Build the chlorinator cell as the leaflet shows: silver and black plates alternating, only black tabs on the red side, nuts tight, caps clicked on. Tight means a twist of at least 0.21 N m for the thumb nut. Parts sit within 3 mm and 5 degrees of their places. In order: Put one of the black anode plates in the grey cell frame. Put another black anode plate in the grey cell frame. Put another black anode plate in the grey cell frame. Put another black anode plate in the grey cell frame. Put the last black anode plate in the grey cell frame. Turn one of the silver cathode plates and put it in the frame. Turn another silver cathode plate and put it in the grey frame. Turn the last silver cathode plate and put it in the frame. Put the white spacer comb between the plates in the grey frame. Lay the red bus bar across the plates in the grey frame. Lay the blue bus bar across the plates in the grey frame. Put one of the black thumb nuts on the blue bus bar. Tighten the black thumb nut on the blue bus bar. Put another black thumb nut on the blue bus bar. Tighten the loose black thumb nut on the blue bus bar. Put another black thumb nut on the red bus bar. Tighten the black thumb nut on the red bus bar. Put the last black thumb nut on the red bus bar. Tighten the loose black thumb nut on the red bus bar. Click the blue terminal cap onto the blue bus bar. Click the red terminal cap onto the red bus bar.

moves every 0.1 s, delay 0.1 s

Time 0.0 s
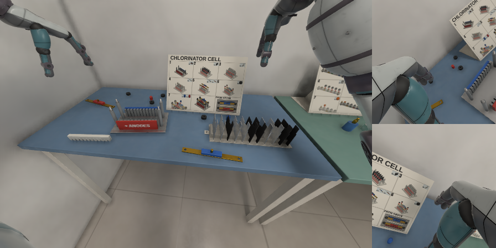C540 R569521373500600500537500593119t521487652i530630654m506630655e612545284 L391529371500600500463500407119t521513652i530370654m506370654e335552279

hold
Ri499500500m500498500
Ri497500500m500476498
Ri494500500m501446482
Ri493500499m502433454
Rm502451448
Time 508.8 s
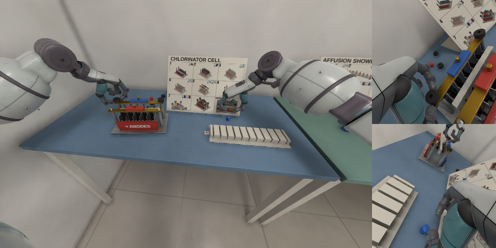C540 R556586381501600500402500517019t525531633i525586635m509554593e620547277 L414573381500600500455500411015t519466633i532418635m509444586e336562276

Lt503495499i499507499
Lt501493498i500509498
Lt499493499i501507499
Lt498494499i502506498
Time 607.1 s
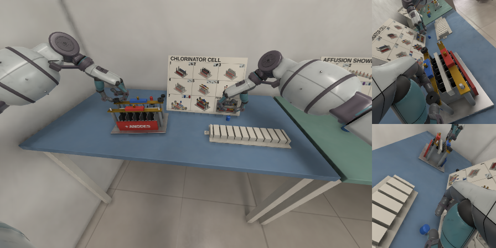C540 R556586380501600500402500517019t525531633i525586635m509554593e620547277 L415572381501600500401501488013t524466634i526420636m509446593e340553288

Lt501491496i502510495m500500497
Lt502486494i503516493m500501496
Lt502485494i503516492
Lt501484494i503517493m500500496
Lm500500496
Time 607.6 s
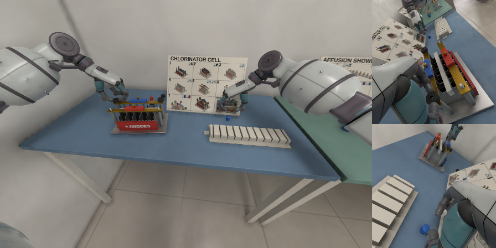C540 R556586380501600500402500517019t525531633i525586635m509554593e620547277 L415572381501600500401501488011t525465633i526421635m509446589e340553288

Li503517492m500500496
Lm500500496
hold
Lm500500496
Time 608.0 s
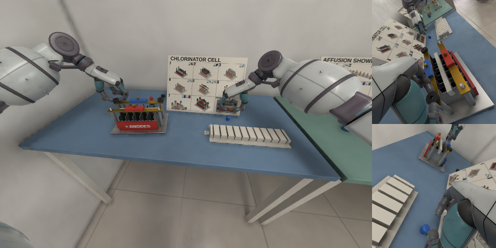C540 R556586380501600500402500517019t525531633i525586635m509554593e620547277 L415572381501600500401501488010t525464633i527421635m509446584e340553288

hold
Lm500499497
hold
hold
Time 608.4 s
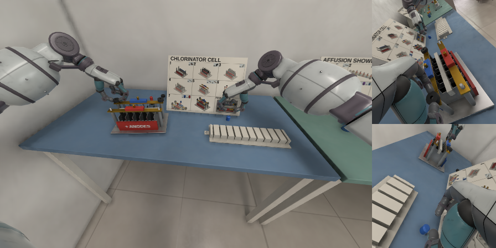C540 R556586380501600500402500517019t525531633i525586635m509554593e620547277 L415572381501600500401501488011t525464633i527421635m509445580e340553288

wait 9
L500500499500501500500
L500501499500503500500
L500501499500504500500
L500500499500505501500
L500500499500505501500
